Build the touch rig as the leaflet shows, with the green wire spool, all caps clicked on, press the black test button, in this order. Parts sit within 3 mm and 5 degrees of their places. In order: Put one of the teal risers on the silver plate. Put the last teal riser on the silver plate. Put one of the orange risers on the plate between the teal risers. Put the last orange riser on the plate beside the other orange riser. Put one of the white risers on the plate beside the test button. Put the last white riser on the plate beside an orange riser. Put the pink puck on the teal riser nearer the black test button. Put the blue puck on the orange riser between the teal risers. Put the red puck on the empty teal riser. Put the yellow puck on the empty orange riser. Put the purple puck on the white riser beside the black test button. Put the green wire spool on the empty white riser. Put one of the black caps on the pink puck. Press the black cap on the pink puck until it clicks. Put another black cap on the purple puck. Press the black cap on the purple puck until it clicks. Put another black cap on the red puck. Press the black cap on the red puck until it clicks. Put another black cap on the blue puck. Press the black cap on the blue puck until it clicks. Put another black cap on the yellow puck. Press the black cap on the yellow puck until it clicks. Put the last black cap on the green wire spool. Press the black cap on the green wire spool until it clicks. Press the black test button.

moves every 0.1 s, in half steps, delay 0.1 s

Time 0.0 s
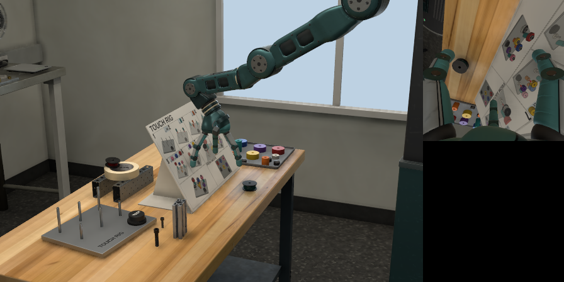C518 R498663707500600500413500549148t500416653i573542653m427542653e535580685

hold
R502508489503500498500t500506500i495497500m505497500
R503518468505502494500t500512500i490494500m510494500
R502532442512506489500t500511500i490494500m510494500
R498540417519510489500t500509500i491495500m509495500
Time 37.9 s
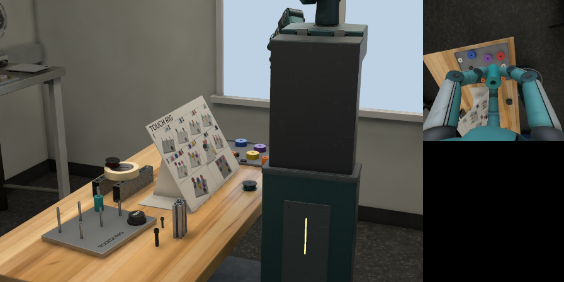C518 R560616811499599513544512411022t500480652i517510652m484510652e571597733

Ri485490491m514491492 B501500519
Ri485490491m514491492 B500500526
R496496495i485490492m513491493 B499500532
Ri485490492m513491493 B500500538
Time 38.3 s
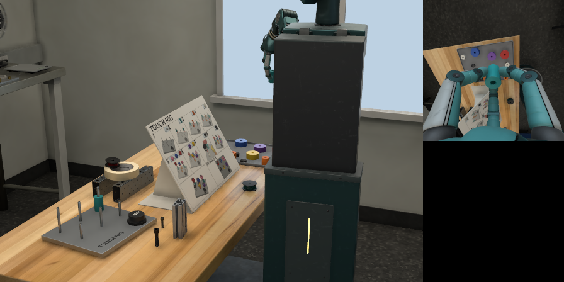C518 R552616812498599513548512413022t500480652i517510652m484509652e566596734

Ri485490491m513491493 B500500544
R499502502i485490491m513491493 B500500549
Ri485489491m513491493 B500500554
Ri485489491m513491493 B500500558
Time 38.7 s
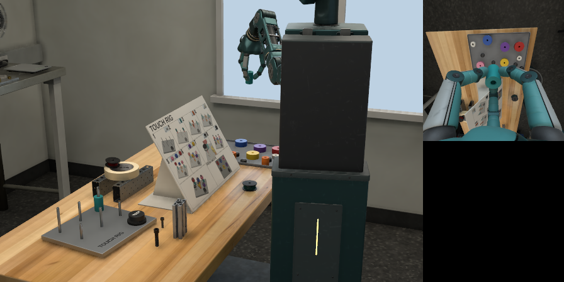C518 R528617809497599512559512420022t500480652i517510652m484509652e552596733

R498498499i486489492m513491493 B500500563
Ri486489492m513491493 B500500567
Ri486489491m513491493 B500500572
Ri486489491m513491493 B500500575
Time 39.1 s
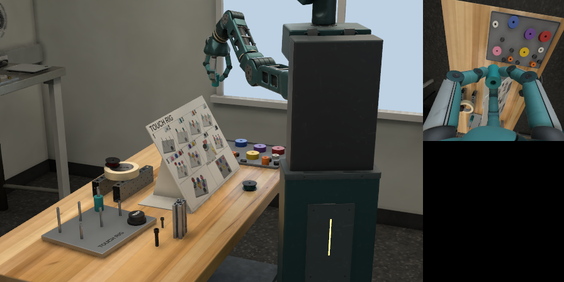C518 R495616798494599511573512432022t500480652i517510652m484509652e533596728

R499498498i486489491m513491493 B500500577
R499498498i486489492m513491493 B500500580
Ri486489492m513491493 B500500582
Ri486489492m513491493 B500500584
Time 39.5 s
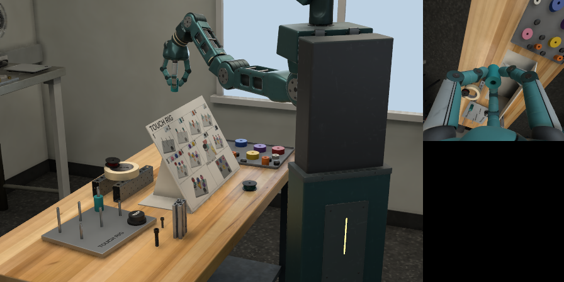C518 R458616776492599510586512451022t500480652i517510652m484509652e511596717

Ri486489492m513491493 B500500585
Ri486489492m513491493 B500500586
Ri486489492m513491493 B500500585
Ri486489492m513491493 B500500585
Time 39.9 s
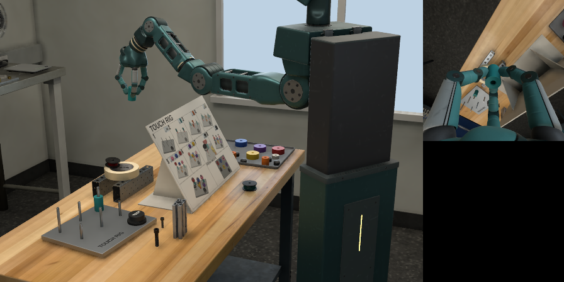C518 R424616743490599507596512475022t500480652i517510652m484509652e491596700

Ri486489491m513491493 B500500585
Rt500512494i486489491m513490493 B500500583
Ri486489491m512490493 B500500581
Ri486489492m512490493 B500500578
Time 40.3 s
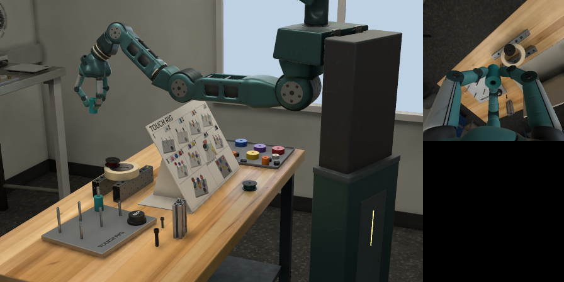C518 R400616703488599505599512500022t500480652i517510652m484509652e475596678

Ri486489492m512490493 B500500576
Ri486489492m512490493 B500500573
Ri486489492m512490493 B500500569
Ri486489492m512490493 B500500565
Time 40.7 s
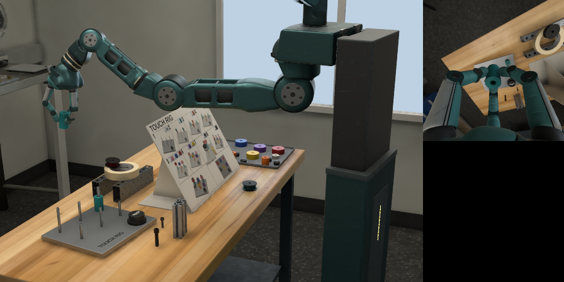C518 R387616663488599502597512523022t500480651i517510652m484509652e467596655

Ri486489492m512490493 B500500560
R501500503i486488492m512490493 B500500555
Ri486488492m512490493 B500500551
Ri486488492m512490493 B500500546
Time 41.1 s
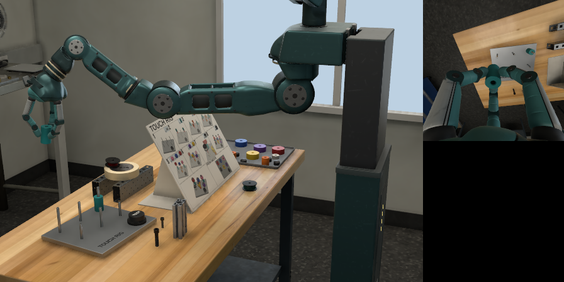C518 R384616629487599500591512540022t500480651i517510652m484509652e464596636

Ri486488491m512490493 B500500540
Ri486488491m512490493 B500500534
R501498503i486488491m512490493 B500500528
Ri487488492m512490493 B500500522
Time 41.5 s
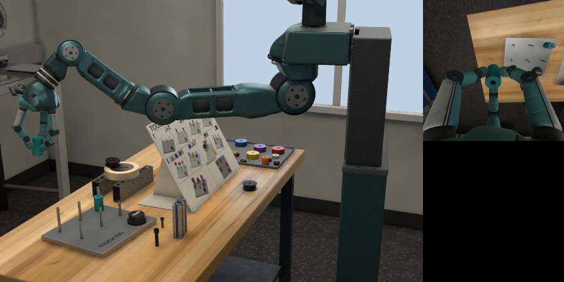C518 R386616606487599498585512551022t500480651i517510652m484509652e463596623

Ri487488492m512490493 B500500515
R499500504i487488492m512490493 B500500509
Ri487488492m512490493
Ri487488492m512490493
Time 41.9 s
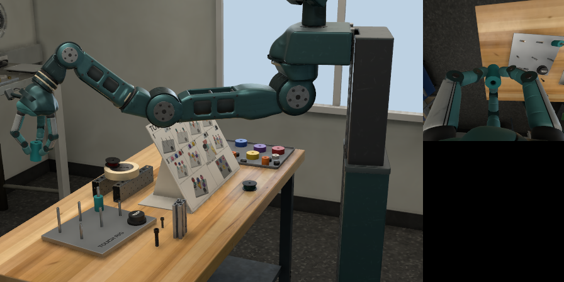C518 R387616597488599497582512555022t500480651i517510652m484509652e464596618

R500500500i487488492m512490493
Ri487488491m512490493
Ri487488491m512490493
Ri487488491m512490493
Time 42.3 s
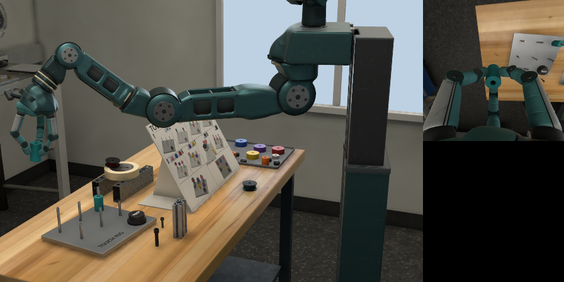C518 R387616597488599497582512555022t500480651i517510652m484509652e464596618

Ri487488492m512490493
Ri487488492m512490493
Ri487488492m512490493
Ri487488492m512490493
R501504503i487488492m511490493
R501518516501504498500i487488492m511490493
R500538532499508497500i487488492m511490493
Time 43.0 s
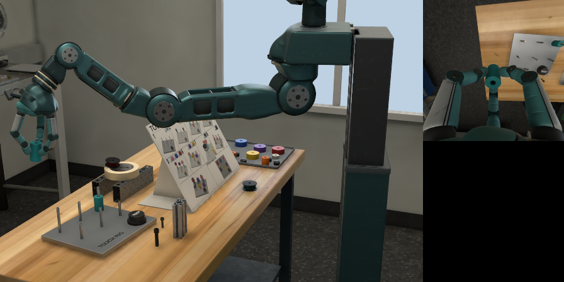C518 R387617598488599497582512555022t500480651i517510651m484509652e464597619

R500558549499510494500t500513494i487488492m511490493
R501574562500512493500i487488492m511490493
R502580564500514493500i487488492m511490493
R502582564500514493500i487488492m511490493
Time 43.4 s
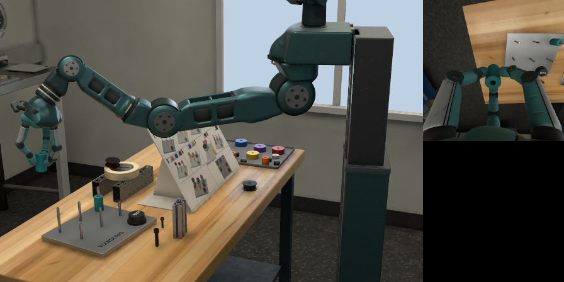C518 R387628607491600498587509549022t500480652i517510651m484509652e464606624

R502582564501514491500i487488492m511490493
R501582562503514492500i487488492m511490493
R499582560502514494500i488487492m511490493
R500576556502514494500i488487492m511490494
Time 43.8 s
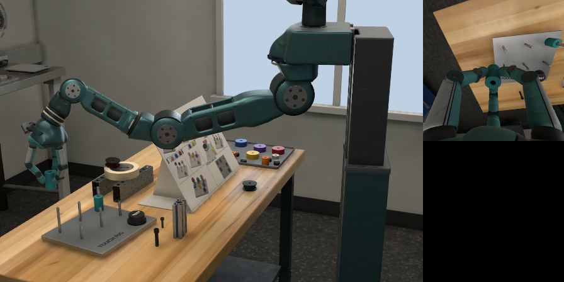C518 R388646621497600499592503540022t500480652i517510651m484509651e466616630

R501560537501510496500i488487492m511490494
R500540517i488487492m511490494
R501520506i488487492m511490493
Ri488487492m511490493
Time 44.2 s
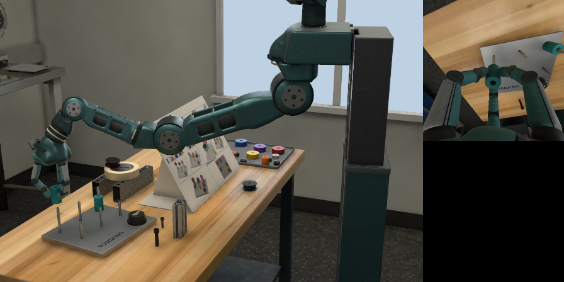C518 R388660630500600500594500533022t500480651i517510651m484509652e468621635

R500498500i488487492m511490493
Ri488487492m511490494
R500502500i488487492m510490494
R500510500i488487492m510490494
R500516500i488487492m511490494
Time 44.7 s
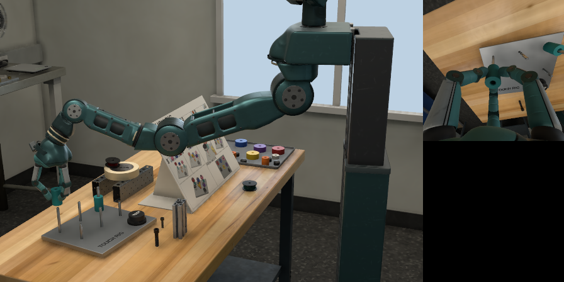C518 R388661630500600500594500533022t500480652i517510651m484509652e468621635

R500520500i488487493m510490494
R500528500i488487493m510490494
R500544500i488487492m510490494
R500556500i488487492m510490494
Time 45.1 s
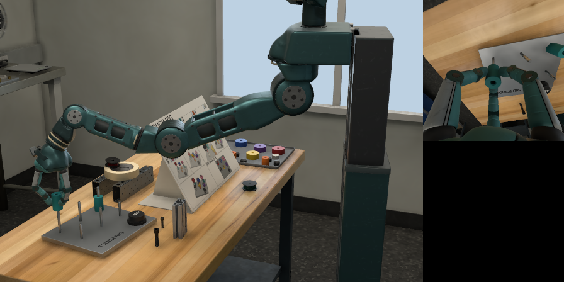C518 R388665630500600500594500533022t500480651i517510652m484509652e469623635

R500562500i488487492m510490494
R500560500t500509496i492492495m507493496
R500546500t500502499i498498499m502498499
R501530498t500499500i501500500m499500500
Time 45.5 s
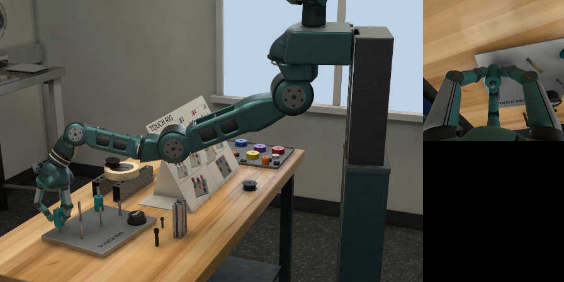C518 R388677630500600500594500533022t500480651i517510652m484509652e470626635

R501514498t500499500i501501500m499501500
R500504500t500498500i501501500m498501500
Rt500498500i502501500m498501500
Rt500495500i505503500m495503500
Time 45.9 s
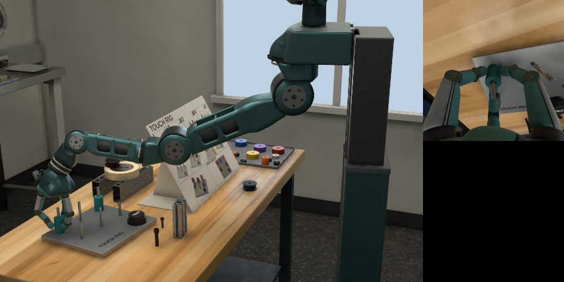C518 R388682630500600500594500533027t500477652i519511652m482511652e471627634

Rm495503500
hold
R500486500
R500466500
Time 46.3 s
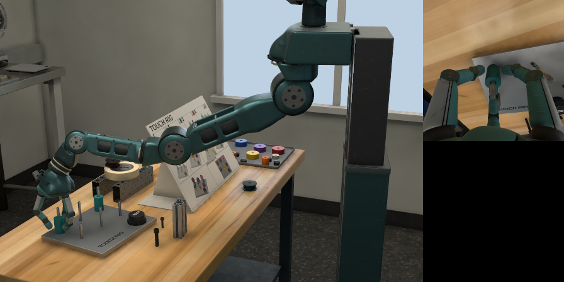C518 R388682630500600500594500533038t500473652i524514652m477513652e471627635

R504440505500502500500
R513416514500504500500
R526408530501506503500
R543414547500510507500
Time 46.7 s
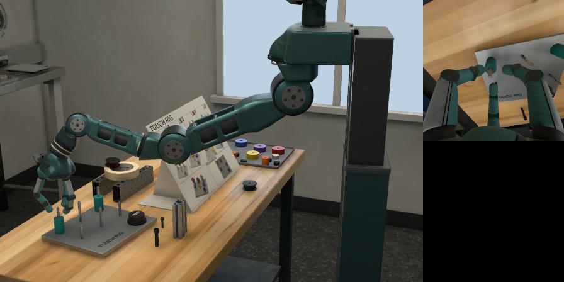C518 R389667632499600500595501531038t500473652i524514652m476514652e470627635

R555426560500514510500
R557432569500516510500
R557436572500516510500
R556440573502516511500
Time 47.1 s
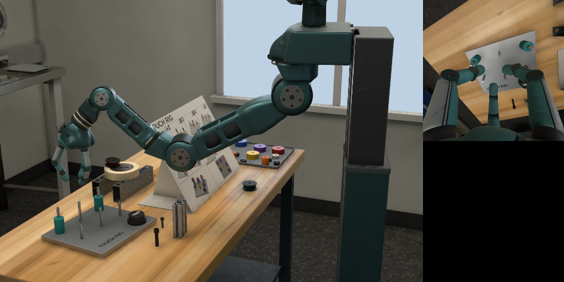C518 R401651645490600501597510521038t500473652i524514652m476514652e475635641

R555440575504516512500
R555440575503516514500
R555440575503514514500
R556442578504514515500
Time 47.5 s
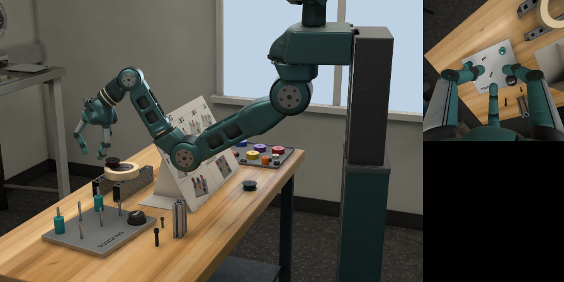C518 R412638661479598504597520510038t500473652i524514652m476514652e479638650

R556444578506516516500
R556446578507516515500
R557448579509516516500
R560450578510516514500
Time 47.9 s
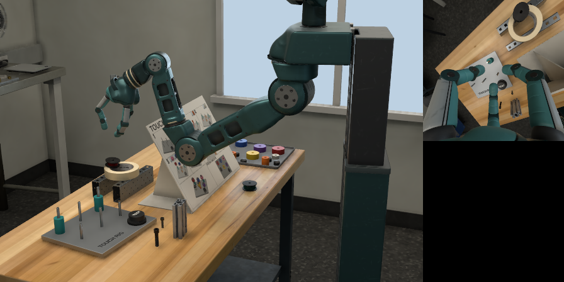C518 R423627676469595510595531501038t500473652i524514652m476514652e482638660

R563456578510514514500
R565460579511514512500
R569468580512514511500
R571474576513514509500
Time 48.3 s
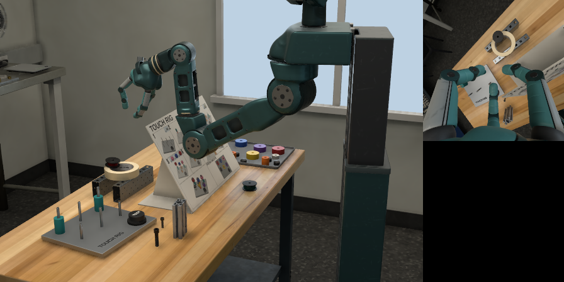C518 R438616696460589523590543493038t500473652i524514652m476514652e487637672

R574484576513514506500
R577492575510514502500
R581500573510514500500
R583508570509514497500
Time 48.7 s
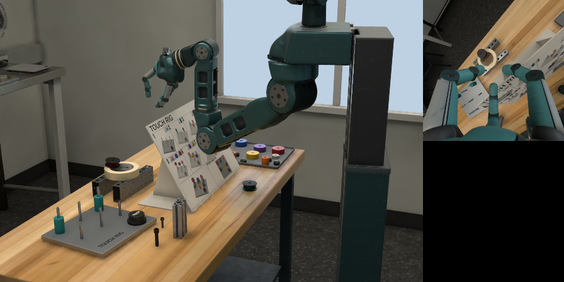C518 R454613712459584534587547488038t500473652i524514652m476514652e497638684

R584518565506512495500
R583524563505512493500
R583528563503512492500
R583534560501512488500
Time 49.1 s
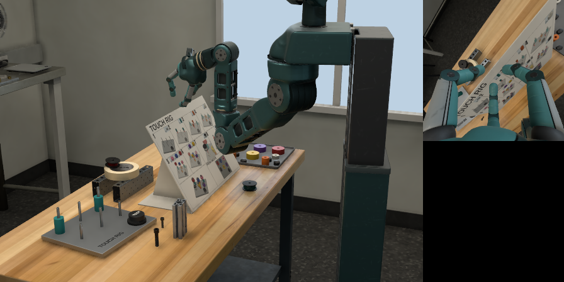C518 R473617727466584542587545482038t500473652i524514652m476514652e511641692

R585540557499512487500
R584542554496512488500
R583544553494512488500
R581548551492510487500
